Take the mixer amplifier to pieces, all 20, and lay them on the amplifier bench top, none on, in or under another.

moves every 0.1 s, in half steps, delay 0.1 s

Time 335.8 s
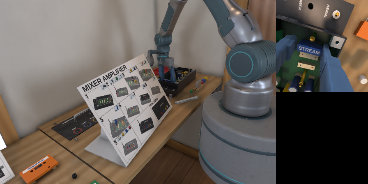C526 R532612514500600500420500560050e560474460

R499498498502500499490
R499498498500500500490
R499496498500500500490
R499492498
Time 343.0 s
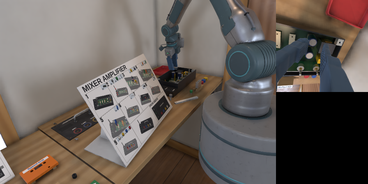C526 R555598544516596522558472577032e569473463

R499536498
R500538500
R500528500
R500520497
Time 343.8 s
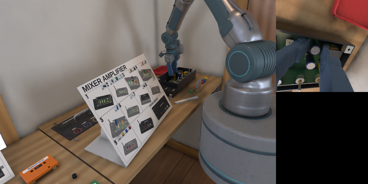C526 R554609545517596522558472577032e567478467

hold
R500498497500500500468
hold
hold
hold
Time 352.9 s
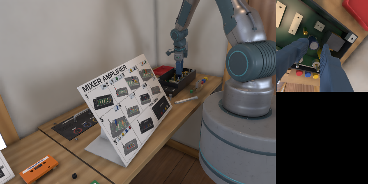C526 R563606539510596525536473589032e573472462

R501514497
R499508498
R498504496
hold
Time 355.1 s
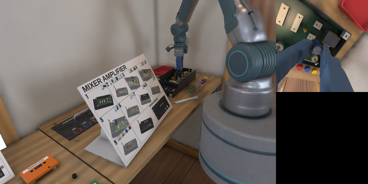C526 R563595538510596526535472589024e576466456

hold
hold
hold
R492486501501500504500
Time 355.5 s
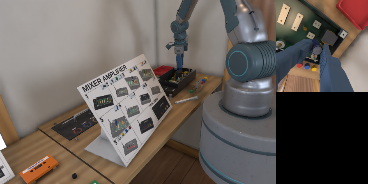C526 R563594538510596526535473589024e576466455

R480474508502498510500
R458476519502496521500
R438490528501496530500
R430504535502494533500
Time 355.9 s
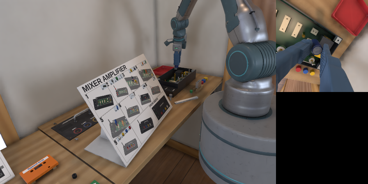C526 R554590543497596526537477590024e576466456

R429512538502494533500
R432518536504496533500
R435522532505496532500
R439528531505496530500
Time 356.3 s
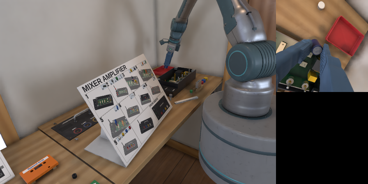C526 R540594551474593527539484591024e575472463

R444536528504498528500
R452548526503498527500
R461556520504498522500
R476556511503500514500
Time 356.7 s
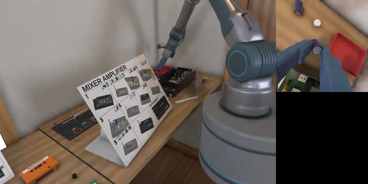C526 R529605557458586528539489591024e573482472

R490550502500500506507
R497538497501500502500
R499528498
R499522498
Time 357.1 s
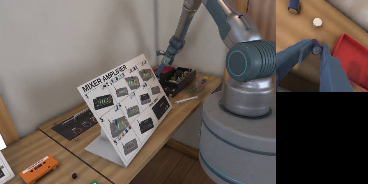C526 R528613557455585529540490591025e572487477

R501520496
R499518496
R499514496
R499508498
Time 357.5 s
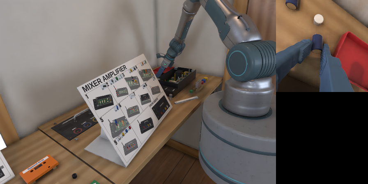C526 R528617557456585529540490591024e572490479

R501500497500500500515
R501498497500500500511
hold
hold
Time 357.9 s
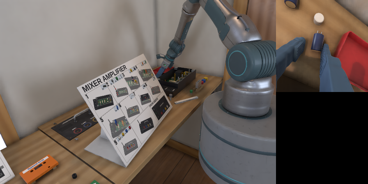C526 R528618557456585529540490591035e572490479

hold
hold
R501482497
R502464499
R506442498499502498503
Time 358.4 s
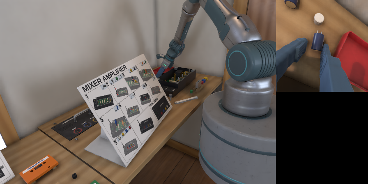C526 R528616558456585529540490591035e572488478

R513428495499502496500
R532430488494506489500
R554440480487510483500
R576452474483512479495
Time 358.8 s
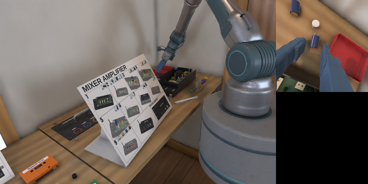C526 R533602556461588527542491590038e575479470

R594462471481514476500
R605474469478516472500
R609484468477518471500
R607492467476516472500
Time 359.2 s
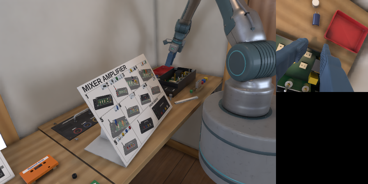C526 R552595551479596518551495586033e580473466

R599500467475514473500
R580512473479512478500
R558522478483510482500
R534526486490506490500
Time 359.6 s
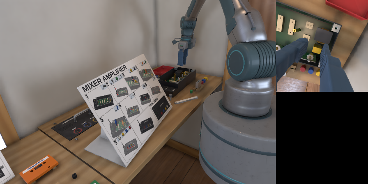C526 R571597545496600503558500581033e583475468

R514522492496502495500
R505514496
hold
hold
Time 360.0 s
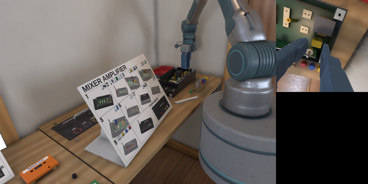C526 R574601544500600500560500580033e584477470

hold
R499520498
R499542498
R499544498
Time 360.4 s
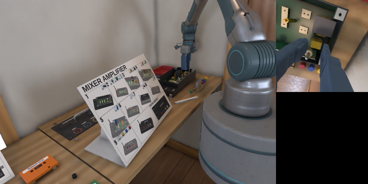C526 R574606544500600500560500580033e583479472

R499530498500500500500
R499520496
R500514497
R500508497
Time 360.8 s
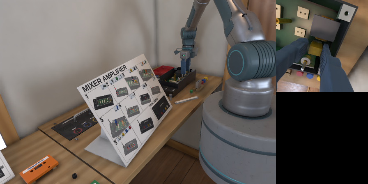C526 R574611544500600500560500580033e583482475

R499504496
hold
hold
R500496497500500500467
hold
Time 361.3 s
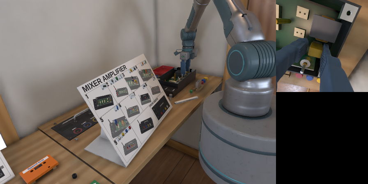C526 R574612544500600500560500580033e583482475

hold
hold
hold
R500494497
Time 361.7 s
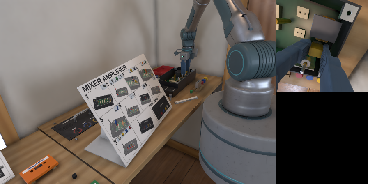C526 R574612544500600500560500580027e583482475

R500490497
R502484499
R502476499
R503468498
R503462498
R500462497
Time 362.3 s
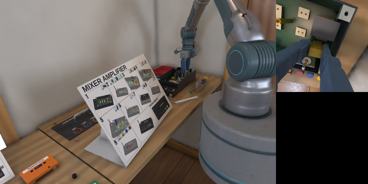C526 R574608544500600500560500580027e583479472

R497460500
R497452500
R498452497
R499466496
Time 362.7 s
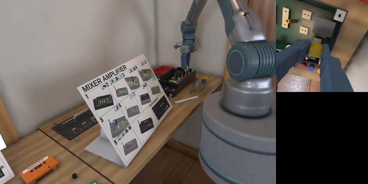C526 R574599544500600500560500580027e583475468

hold
hold
hold
R490484497502492503500
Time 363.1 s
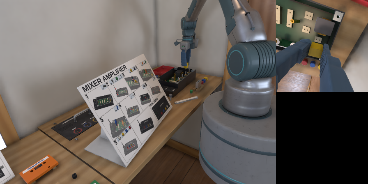C526 R574596544500600500560500580027e583475468

R478470497506482508500
R450468496510466517500
R426476493512450526500
R413486491513442532500
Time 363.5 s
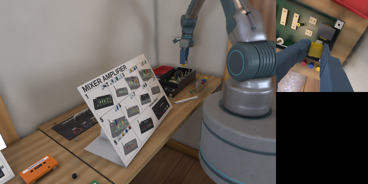C526 R566592544491600504544501590027e583472464

R409492490510440535500
R409498489504438536500
R408502488500438536500
R407506485498440536500
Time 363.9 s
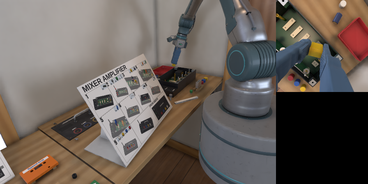C526 R547591542467594499500501600027e581475467

R407510483494440536500
R408518483488438536500
R409524484486440535500
R418528483483446530500
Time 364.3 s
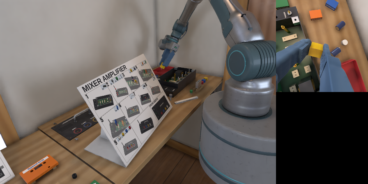C526 R527594539450583475456501590027e575490480

R430530482484450525500
R443536480484456520500
R454542483486464517500
R472548489489476511500
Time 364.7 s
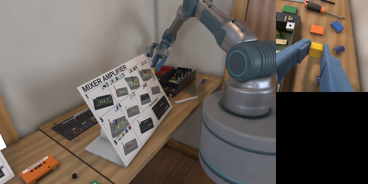C526 R513602536451570448427501569027e566514490

R486552494494488505507
R495544497
R499530496
R500520497
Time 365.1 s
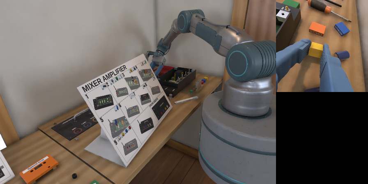C526 R510612536453566441422500562027e564525493

R502518499
R502516499
R502510496
R500506497
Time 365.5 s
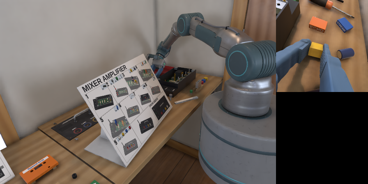C526 R510616536453566441422500562027e564527494

R499508496500500500515
R499508496500500500510
hold
hold
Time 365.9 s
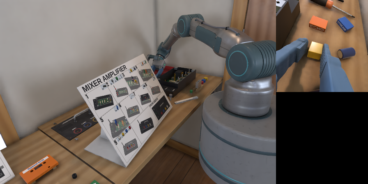C526 R510617536453565441422501562037e564529494

R502494496
hold
hold
hold
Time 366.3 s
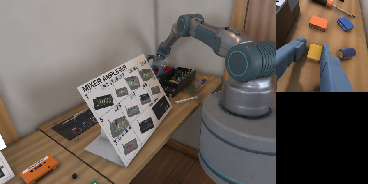C526 R510617536453566441422500563037e564528494

R499484498
R497466500502500499513
R499440496502502499500
R502422493503504497500
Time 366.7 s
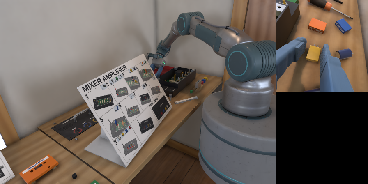C526 R510610536453566442422500563039e564523492

R506414495509514492500
R507414499515524487500
R509418498520532480500
R510426496520538475500
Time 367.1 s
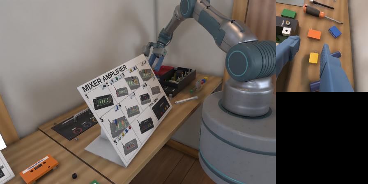C526 R511593536451576457434500575050e567499483

R512432492521544470500
R516436492522548464500
R521440489520552460500
R524446487516552459500
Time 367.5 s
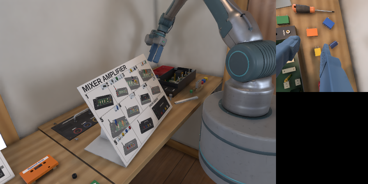C526 R514580534462591485465500594050e568476465

R526458486510544463500
R524472486506534469500
R516486489504520480500
hold
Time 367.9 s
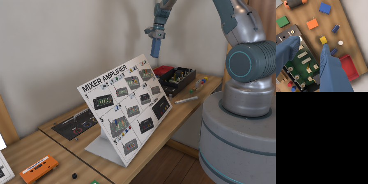C526 R519574532480598498490500600050e567468455

hold
hold
hold
hold
